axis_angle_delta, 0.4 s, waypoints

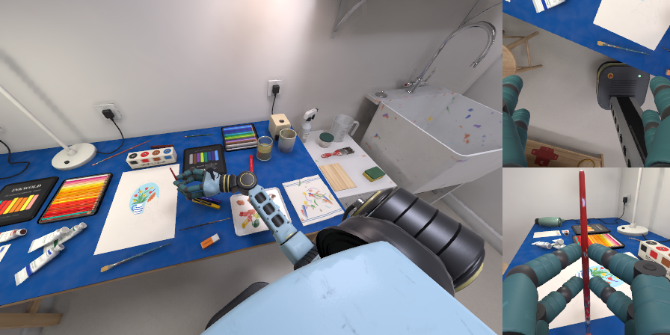R 518 -35 159, 56 83 0, 83 -56 0, 3, tips 19 -11 131, 19 9 131, -19 10 131, -19 -10 131. L 465 328 404, 0 0 -100, 0 -100 0, 112, tips 19 66 131, 19 -66 131, -19 -66 131, -19 66 131. Base. Head -34 49. Camera 118 -43 613, 54 -37 -75, -56 -83 0

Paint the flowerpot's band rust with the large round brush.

right position: 2.5 4.2 -0.4; rotation: 0.06 -0.02 1.00 1.5; gripper: 0.0; thumb: 0.0 0.2 -0.1; index: 0.0 -0.5 -0.2; middle: 0.0 -0.4 -0.1; ring: 0.0 0.4 -0.2
left position: 0.0 0.0 0.0
